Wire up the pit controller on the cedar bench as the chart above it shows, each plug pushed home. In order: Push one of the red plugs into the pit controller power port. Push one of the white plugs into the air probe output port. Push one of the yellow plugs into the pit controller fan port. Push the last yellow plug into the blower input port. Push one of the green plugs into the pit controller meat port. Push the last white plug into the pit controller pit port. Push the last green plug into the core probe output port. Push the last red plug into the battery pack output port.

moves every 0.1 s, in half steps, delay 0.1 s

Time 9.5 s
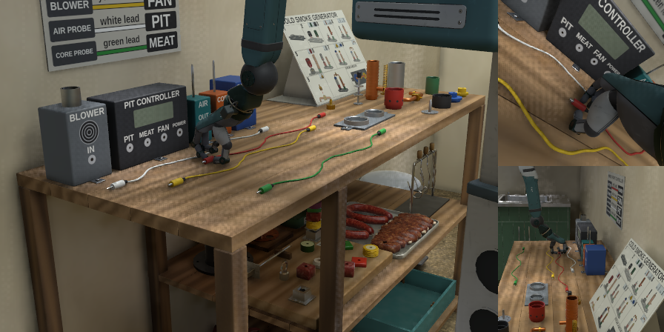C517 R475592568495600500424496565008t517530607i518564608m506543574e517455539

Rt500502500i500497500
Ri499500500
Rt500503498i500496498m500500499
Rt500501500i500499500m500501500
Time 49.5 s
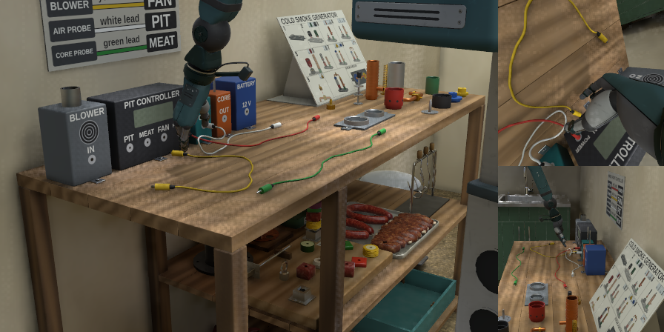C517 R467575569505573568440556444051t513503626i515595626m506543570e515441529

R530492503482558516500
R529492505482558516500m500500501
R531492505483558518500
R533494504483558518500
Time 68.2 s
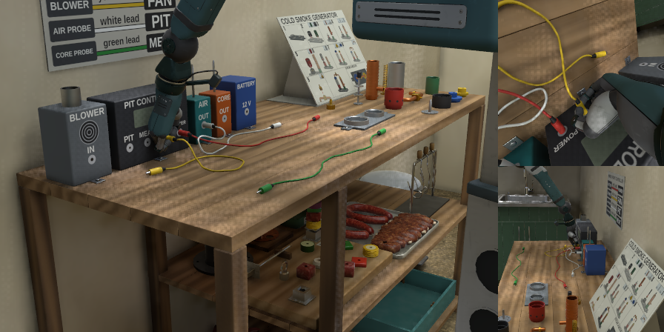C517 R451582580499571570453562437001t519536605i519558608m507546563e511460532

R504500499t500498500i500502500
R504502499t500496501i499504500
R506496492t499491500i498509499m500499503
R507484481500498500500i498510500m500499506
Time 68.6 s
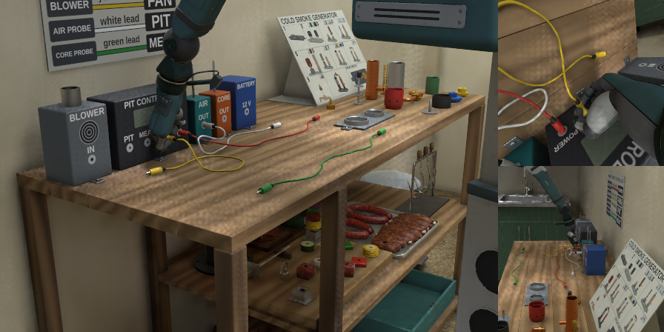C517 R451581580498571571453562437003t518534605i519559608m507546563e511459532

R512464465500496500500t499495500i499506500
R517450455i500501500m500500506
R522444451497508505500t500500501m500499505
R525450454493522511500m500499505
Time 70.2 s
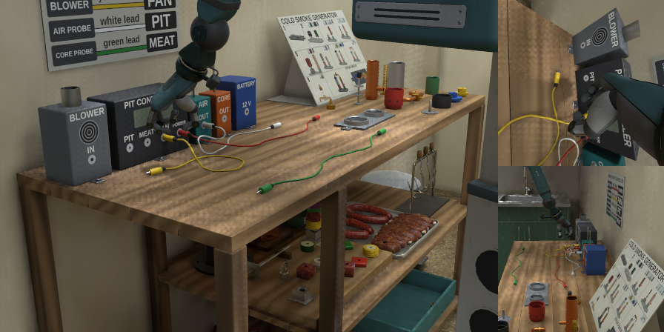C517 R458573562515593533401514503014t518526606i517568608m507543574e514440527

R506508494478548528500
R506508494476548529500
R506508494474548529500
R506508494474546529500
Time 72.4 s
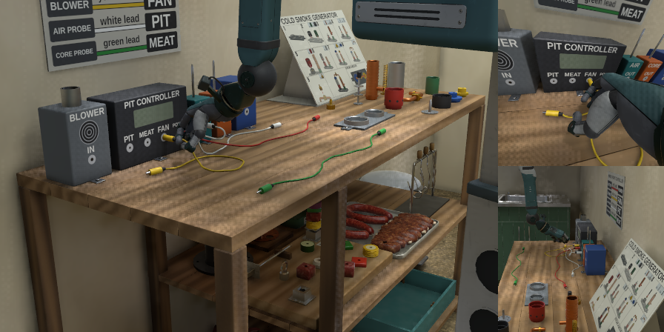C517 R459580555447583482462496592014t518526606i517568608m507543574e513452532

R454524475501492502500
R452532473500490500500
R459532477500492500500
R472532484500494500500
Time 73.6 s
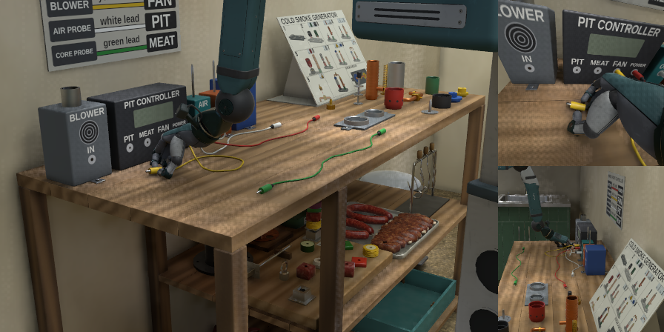C517 R447592548449583477455496589013t518527606i517567608m507543574e508465526

Ri500495500
Rt499503500i500495500
Ri500495500
Rt499498500i500495500
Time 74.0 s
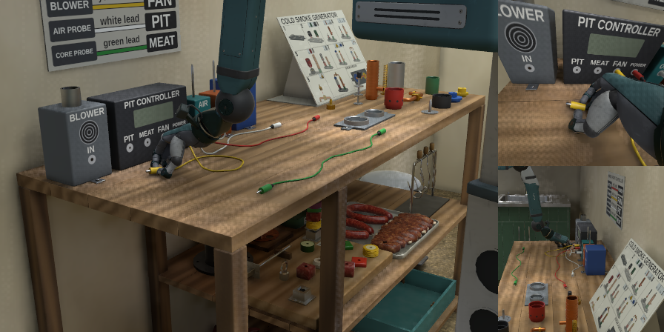C517 R447592548449583477455496589006t518531606i518561608m507543574e508465526

Rt499496500i500495500
Rt499500500i500499499
Rt500508498i501494496m500500498
Rt501515494i502488492m500500497
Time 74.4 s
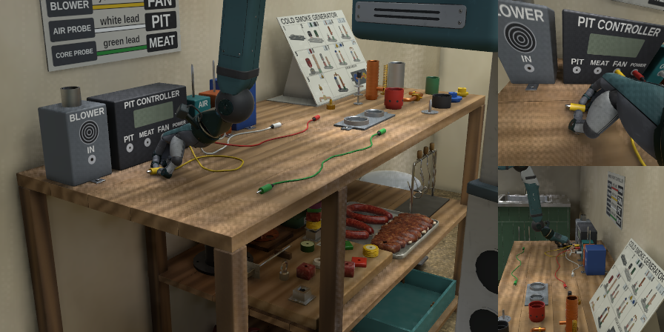C517 R447592548449583477455496589005t518530606i518557608m507543574e508465526

Rt501517492i503485491m500500497
Rt501514493i501488493m500500497
Rt502517491i498486492m500500497
Rm500500497
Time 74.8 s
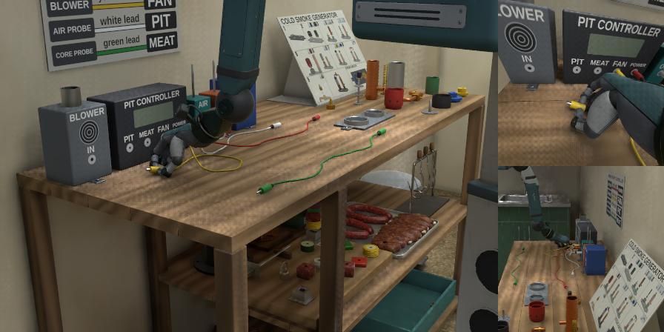C517 R447592548449583477455496589000t517534606i519555606m507543570e508465526

Rm500500497
Ri503485491m500500497
hold
Rm500500497
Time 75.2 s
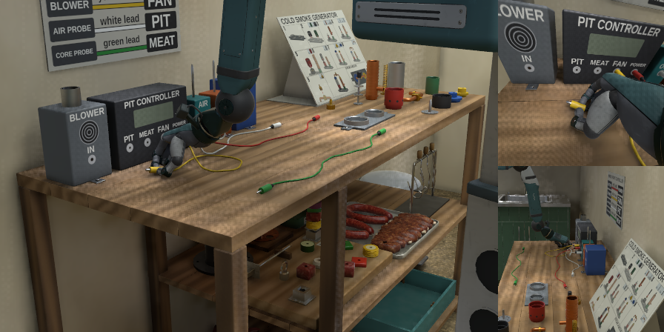C517 R447592548449583477455496589000t518534606i519556607m507543566e508465526

R500494500
R501484497
R503468495498502501500t502514492i503487493m500501499
R505452490492504501500t502510494i502491495m500501499
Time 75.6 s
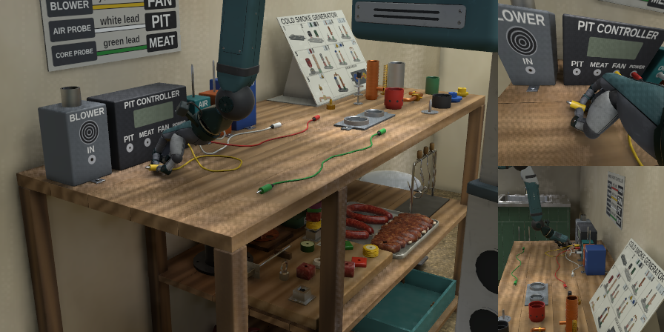C517 R447590548449583477455496589000t518534606i519556607m507544564e508464526

R498452482479512500500t501506496i501494497m500501498
R488468470465522501500m500501499
R482484464456530499500
R479490461453534496500t501507495i502492496
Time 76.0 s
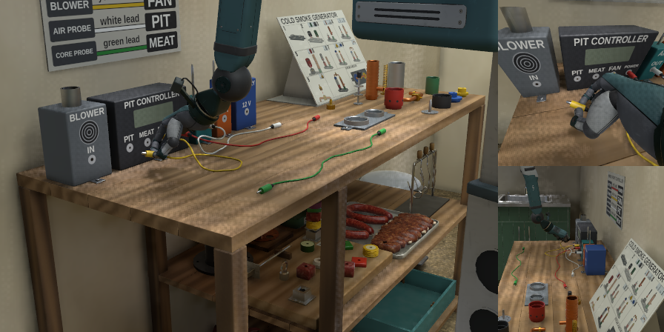C517 R446582543445578469466513593001t518534606i519556607m507545562e508455524

R478490459452536494500t500506496i501493497
R480490456454538494500
R480490456456540493500
R480490456457542491500t501508495i502491495
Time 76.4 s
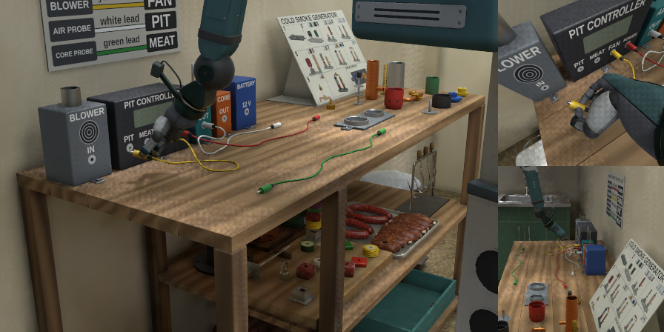C517 R442579534438567460491544589001t518534606i518557608m507545562e506450519

R478490459458544488500t501507496i502492496
R477492461462544487500
R469500474469542487500t501509495i502490495
R458508494475538489500t501511493i502488493
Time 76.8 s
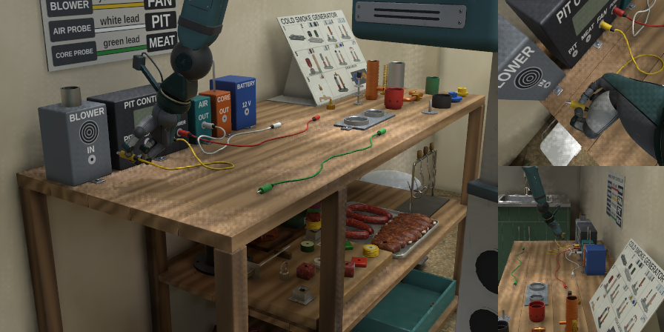C517 R437577526430562463521567571001t519534606i520557608m507545562e505447512

R456516512482530491500t501513492i501487492
R461520523489522493500t501515491i502486491
R472518524492516496500t501516490i503484490
R480510517496510499500
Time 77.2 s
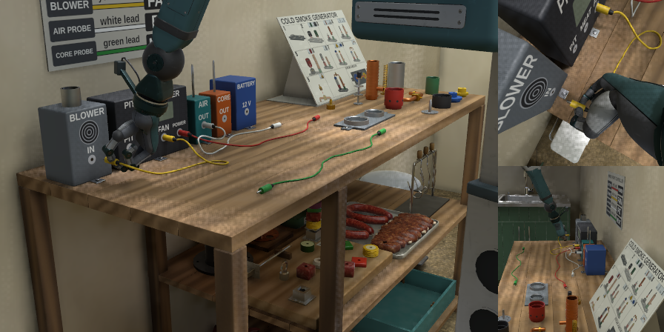C517 R428581529427562470538573557001t519535605i519556607m507545562e503453511

R488504508t501514492i503486492
R497502503t500510494i501490494
R501500502500500500500t500506497i501493497
Rt500506496
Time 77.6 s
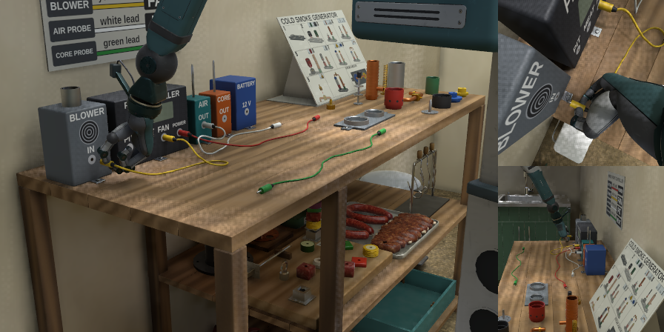C517 R426582530426562472540573555001t519535606i519556607m507545562e503457512

hold
R500500500
hold
hold
R495500504499502498500
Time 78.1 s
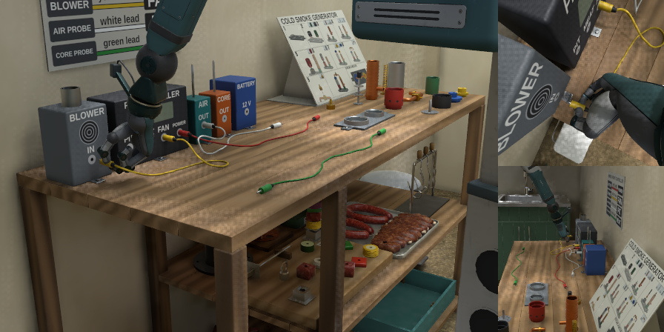C517 R426582531427562472540573555001t519534606i519557608m507545562e503457512

R490498507497504497500
R486498509496506495500
R486498509496506495500
R490500507
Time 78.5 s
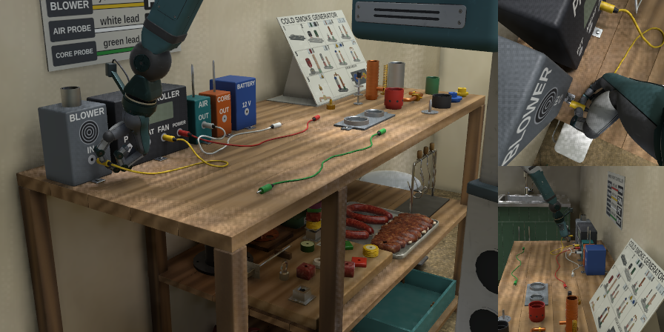C517 R424582532427563473544573552001t519534606i519557608m507545562e503458512

R494500506499502498500
R497500503499500498500
hold
hold
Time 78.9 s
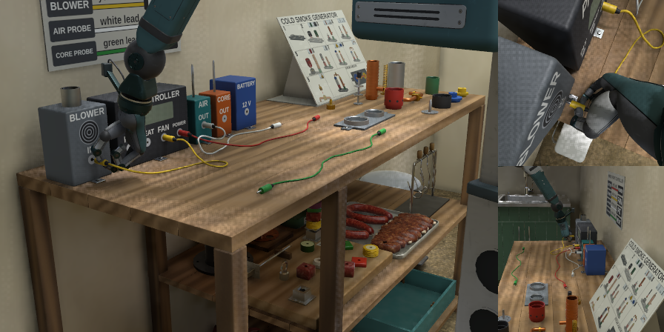C517 R422582533428564473546573551001t519534606i519557608m507545562e502460512

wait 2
R500500500502502506500
R498500501502504514500
R498500501504506520500
R500502500503508524500
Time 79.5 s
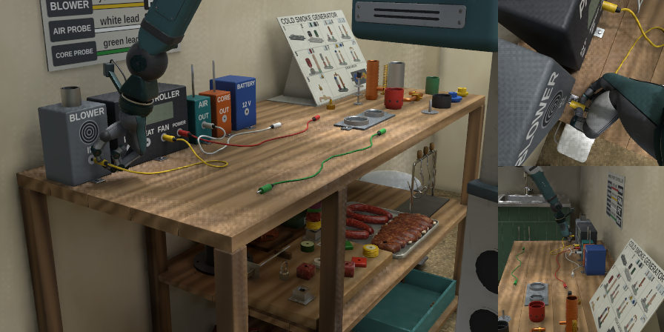C517 R422582533425561475543574551001t519534606i519557608m507545562e502460512

R500502500503506522500
R500502500504504518500
R500502500502504512500
R502502499501502508500
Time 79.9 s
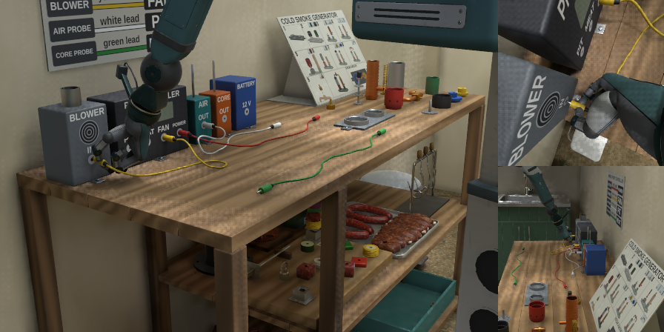C517 R421582533416550479534579552001t519534606i519557608m507545562e502460512

hold
hold
hold
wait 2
R501498502498500494500
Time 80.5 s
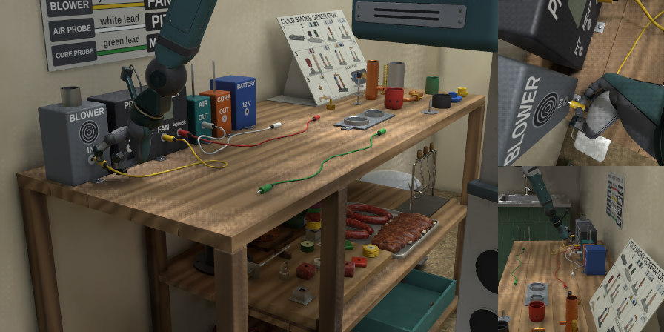C517 R421582533414547480532580552001t519534606i519557608m507545562e502460512

R501498502498498488500
R502498499498494482500
R502498499498492480500
R502498499498494482500
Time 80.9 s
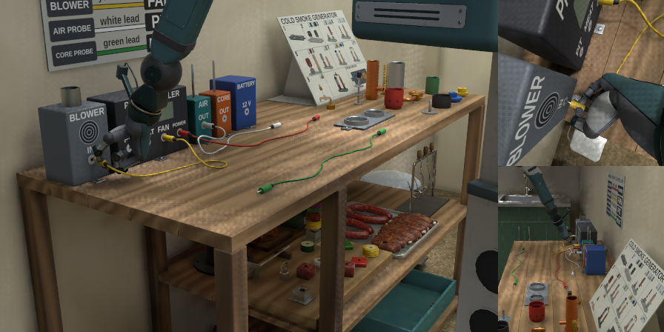C517 R422582533418553478536578551001t519534606i519557608m507545562e502459512

R500498500497496484500
R500500500498498488500
R500500500498498494500
R500500500499498498500
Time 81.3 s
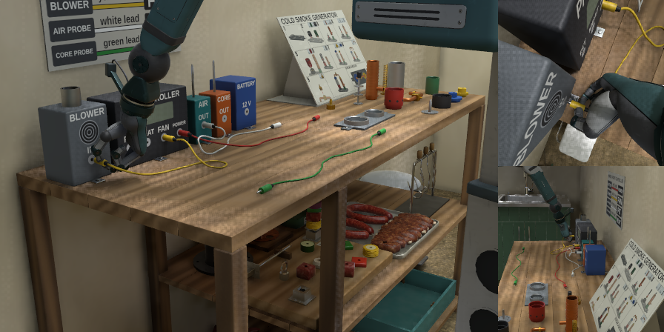C517 R422582533425561474543574551001t519534606i519557608m507545562e502460512

hold
hold
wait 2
R501498502499500498500
R499498503499500496500
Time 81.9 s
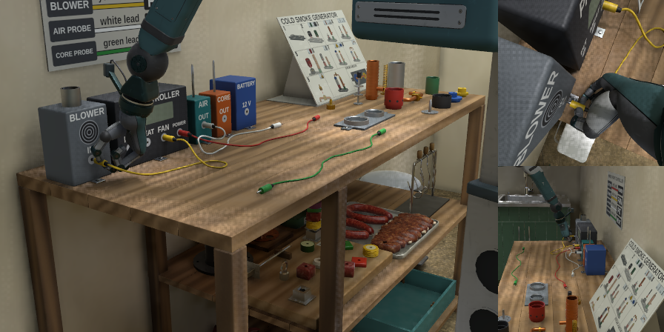C517 R422582533426562474544574552001t519534606i519557608m507545562e502460512

R497498503499500496500
R497500503
R497500503
R496500506
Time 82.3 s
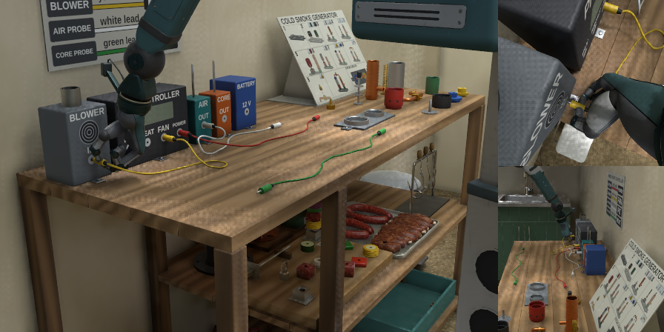C517 R422582533428564473545573551001t519534606i519557608m507545562e502460512

R494498506t501507496i501492495
R494498506t501506497
Rt501508496i501491495
Rt502510495i502489494
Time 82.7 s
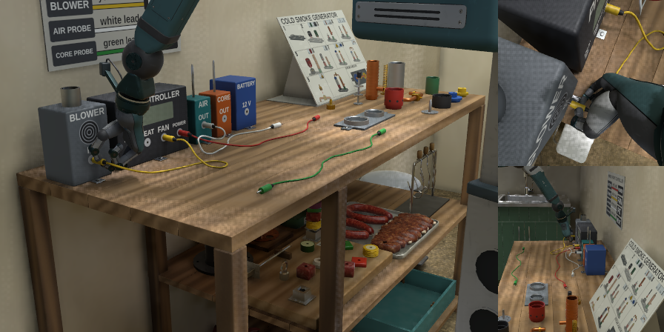C517 R421582534428564473545573551001t518535606i519556608m507545562e502461513

Rt502512493i502488493
Rt502514492i501486491
Rt502515491i499484489
Rt503516490
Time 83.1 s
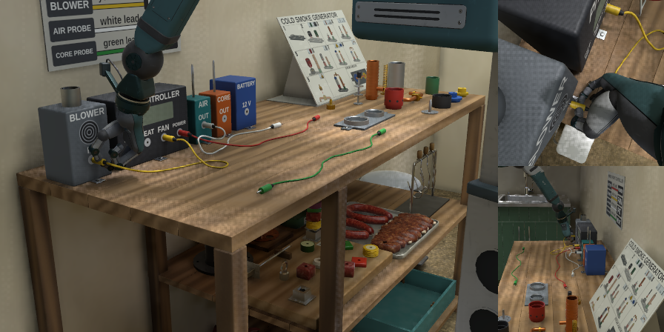C517 R421582534428564474545573551001t518535606i521557608m507545562e502461513

hold
hold
R498500501
R496498501
R495498504
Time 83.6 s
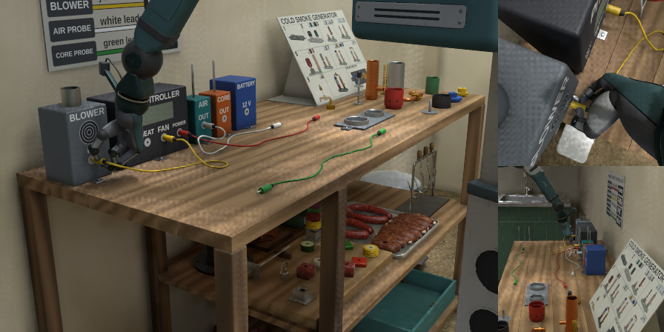C517 R421582534427564474545573551001t517535606i519556608m507545562e502461513

R491498505
R489498504
R487496504
R487496506
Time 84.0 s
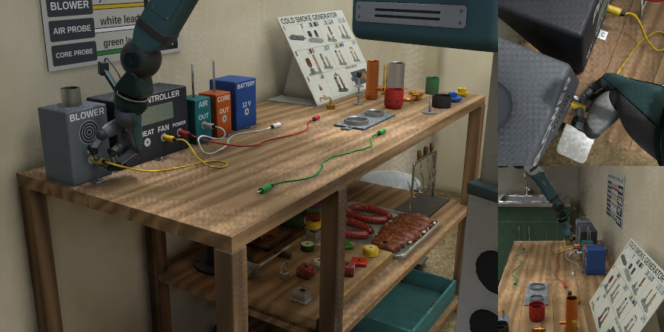C517 R420581535428564474546573551001t517535605i519557608m507545562e502462513

R488494508
R490496509
R490498509
R490498509
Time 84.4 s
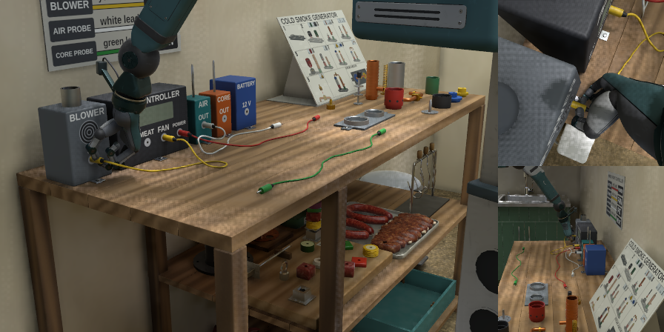C517 R419581535428564474546573551001t517535605i519557608m507545562e502463513

R488498508
hold
R485494507
hold
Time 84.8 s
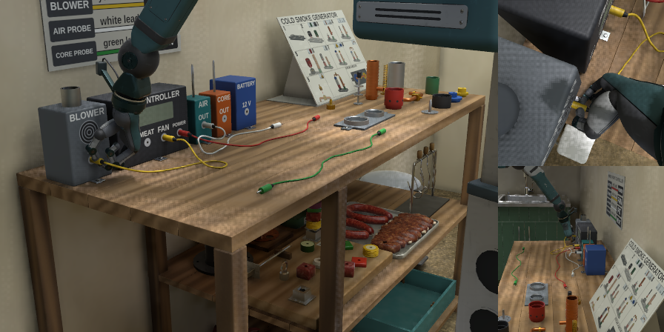C517 R419582535428564474546573551001t516535605i519557608m507545562e502463513

hold
R487494504
R487492504
R485490505
R483488505
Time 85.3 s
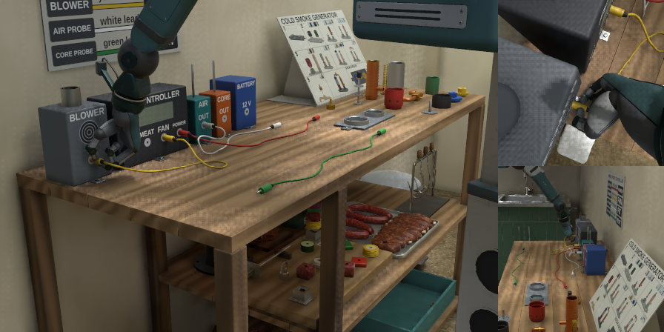C517 R419581535428564474546573551001t516535605i519557608m507545562e502463513

R483488507
R484490509
R484492509
R484494509
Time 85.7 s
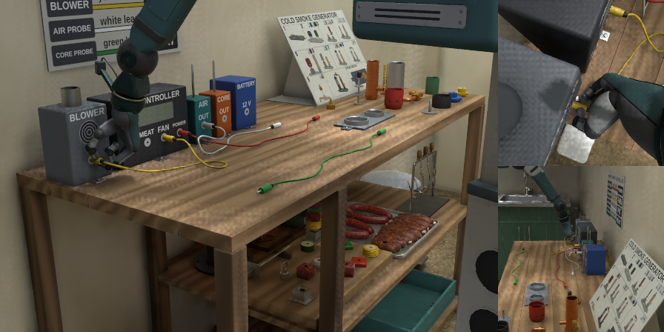C517 R419581535428564474546573551000t516536605i519557608m507545562e502463513

hold
R483494507
R483492505t504515492i503483489
hold
hold
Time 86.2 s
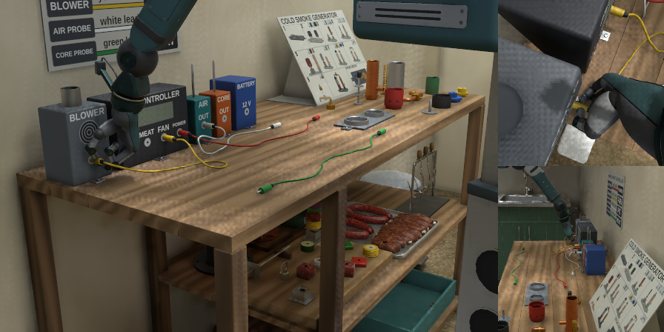C517 R419581536428564474546573551000t515536605i519557608m507545562e502463513

R491496505t503508496i502491495
R497498503t501500500i500499500
R499498503t500498500i499502500
R503498503t500495502i499504500
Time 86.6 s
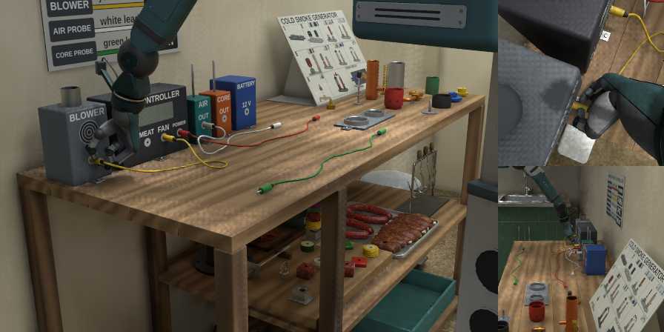C517 R419581536427564474546573551001t515536605i520557608m507545562e502463513

R511494503500500500500t500491501i499510499m500499503
R524484503t501490501m500499506
R542466499500502500500t502495500
R560450496t502499500i499501500m500500506
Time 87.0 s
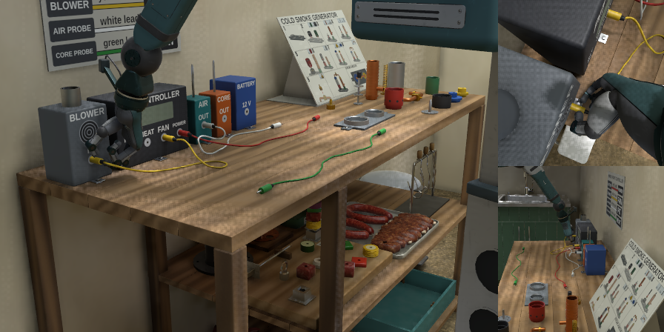C517 R421580536427564474545573551013t515527606i518566608m507544565e503460514

R576446503504494499500m499500506
R589452516508484499500m499500505
R598470536515476501500m500500504
R599488554521468502500m500500502
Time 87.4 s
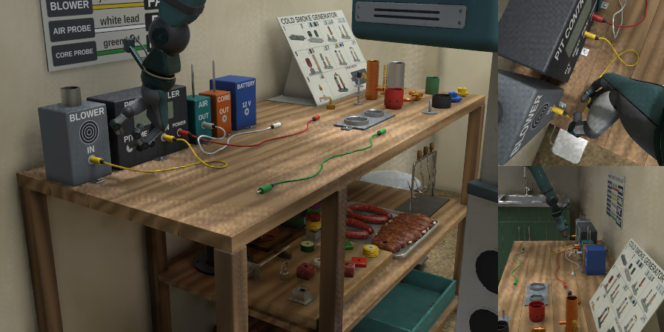C517 R436570537428564473543571555015t517526606i517568608m506544572e508442516

R600496563525466500500
R602496564527466498500
R602494562528466495500
R604494563528468495500
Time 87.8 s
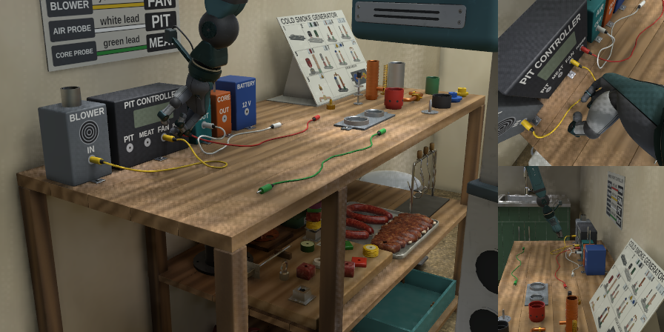C517 R457568549435569468528560575014t517526606i517568608m506544574e515434525

R604496563529470493500
R604496561529472491500
R605494561530472488500
R607492560532472488500
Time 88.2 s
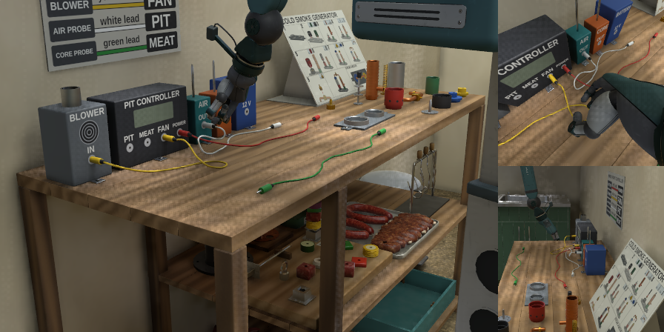C517 R478567561445578470512542590014t517526606i517568608m506544574e525430535

R604492561531474486500
R600496563530474482500
R600500565529476480500
R602504564531476478500
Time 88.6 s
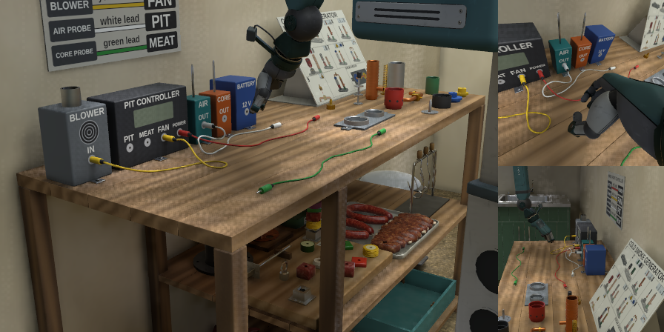C517 R500566574459589479496521598014t517526606i517568608m506544574e536428544

R604506561530476476500
R604506557529478474500
R605508559526478471500
R604512561526478469500
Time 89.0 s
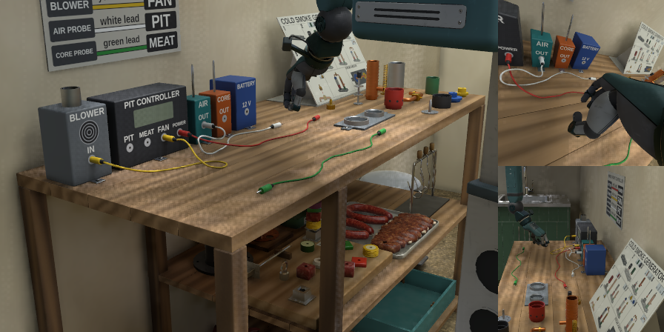C517 R521567586477597493482502598014t517526606i517568608m506544574e547429553

R602514564525478467500
R602514562526478464500
R603514559524478463500
R603514559523478461500
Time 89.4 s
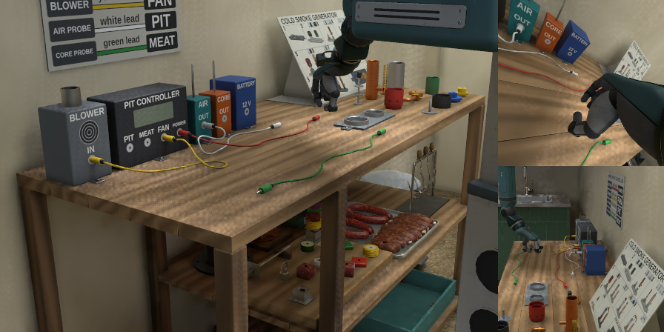C517 R543570599500600509465491593014t517526606i517568608m506544574e559432560

R600512556521480462500
R596512551519480462500
R585510544514482464500
R574510541511486469500
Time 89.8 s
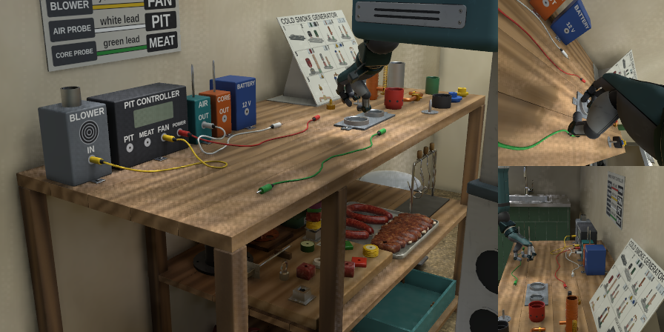C517 R563572611524594526449489585014t517526606i517568608m506544574e570437565

R559508534510488474500
R546504525508490480500
R533502517506494486500
R522502510
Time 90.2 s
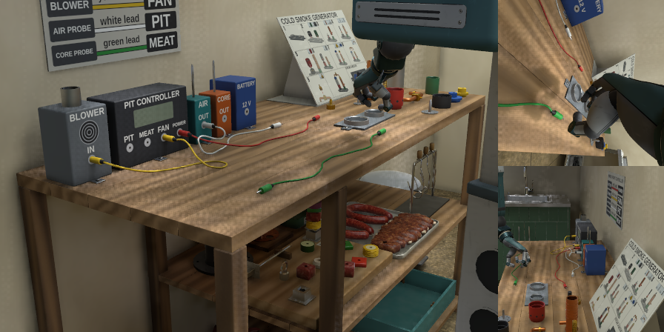C517 R576574619538586535440494580014t517526606i517568608m506544574e577441567

R512502505501498496500
hold
R500500500500500500500
hold
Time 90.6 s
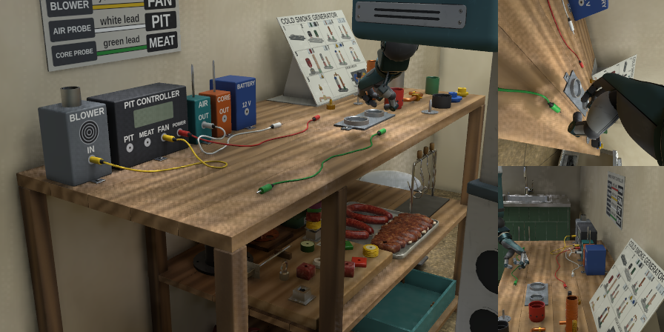C517 R579574620541584536438496579014t517526606i517568608m506544574e579442567

hold
R503512501502500499500
R503526501501498497500
R503548503503496495500
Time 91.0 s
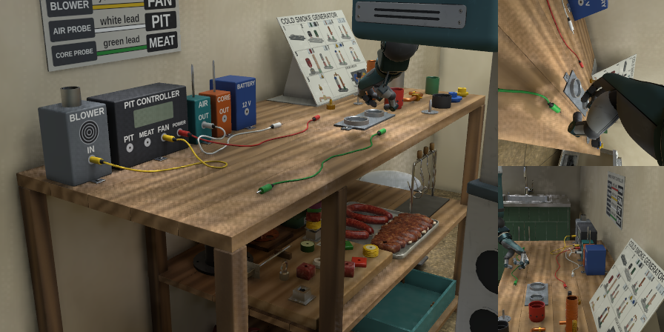C517 R579575620541584537439496579014t517526606i517568608m506544574e579443568

R504560505504496494500
R505560503
R503550501503498497500
R500536500
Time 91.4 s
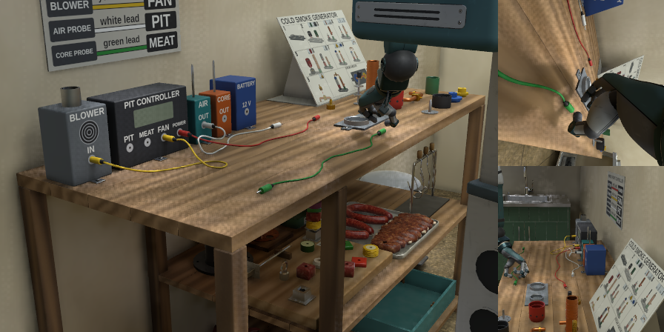C517 R580586621543582539437496577014t517526606i517568608m506544574e579454571

R500524500
R500510500
hold
hold
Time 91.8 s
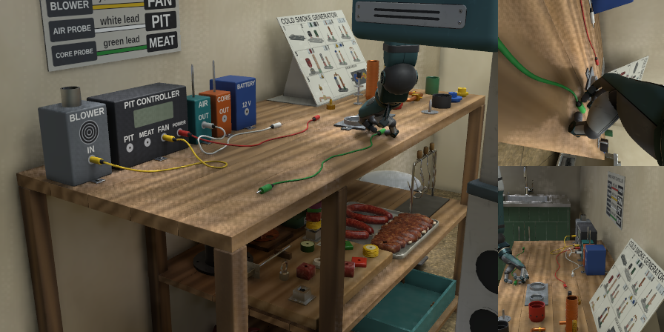C517 R581591621543581540436496577014t517526606i517568608m506544574e579459572

Rt501504501i500495500
hold
Ri500495500
Rt501503500i500495500
Ri501495500
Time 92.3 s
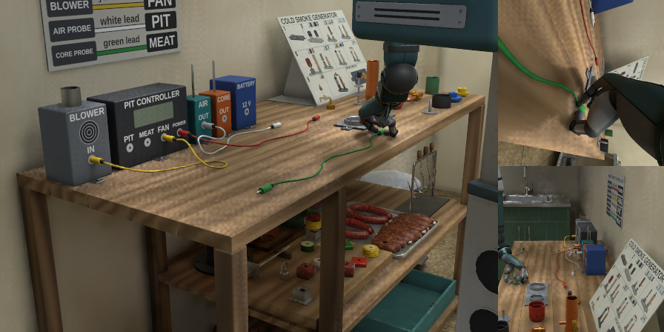C517 R581591621543581540436496577009t516529606i518563608m506544574e579459572

Rt501502500i501495500
Rt501503500i501495500
Rt501503500i501495500
Rt501500500i500499500
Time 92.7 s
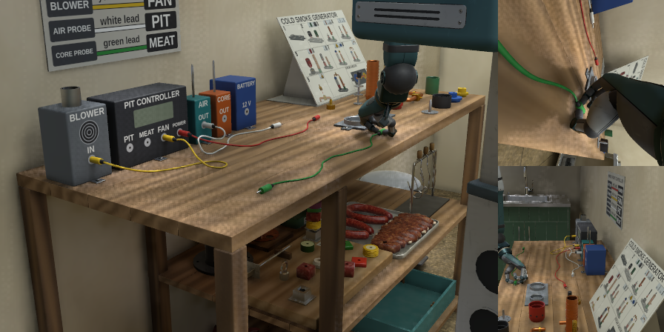C517 R580591621543581540436496577004t517532606i518559608m506544574e579459572

R499504498t501505497i501494496m500500499
Rt501512493i502488492m500500497
Rt502517491i503484489
Rt502515492m500500497
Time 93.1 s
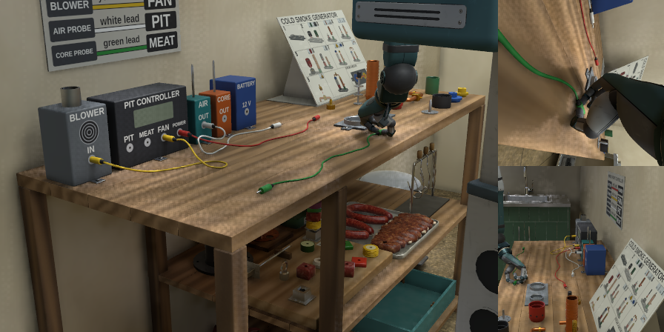C517 R580591621543581540436496577002t518534605i518558607m506544573e579459572

Rt502517491i504483489m500500497
Rm500500497
Ri503482489m500500497
R502500499
